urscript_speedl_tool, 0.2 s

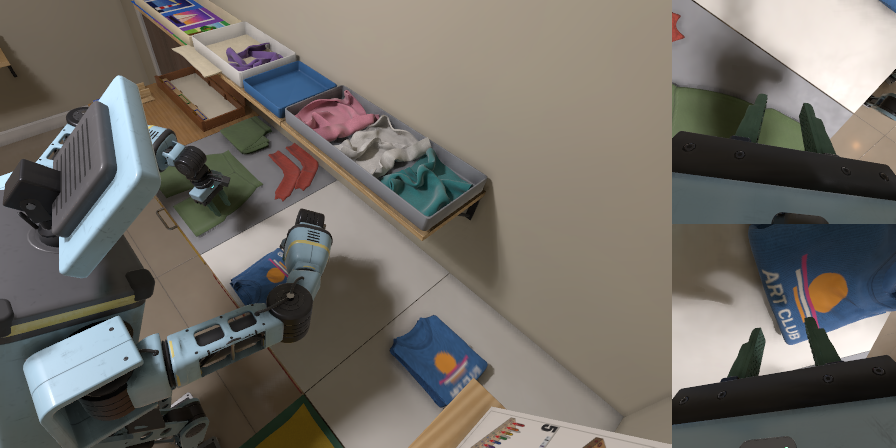R -103 992 732, -27 95 17, -75 -10 -65, 48. L -352 949 893, 25 97 3, -48 15 -86, 40. Base. Camera 1831, 3 75 66, 100 -3 0

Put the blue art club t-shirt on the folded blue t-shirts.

speedl(in_tool([-0.001, 0.000, -0.002, 0.00, 0.00, 0.00]), a=5) # right
rq_move(143) # right
speedl(in_tool([0.000, 0.000, -0.002, 0.00, 0.00, 0.00]), a=5) # left
rq_move(163) # left
set_base([0.000, 0.000, 0.00])
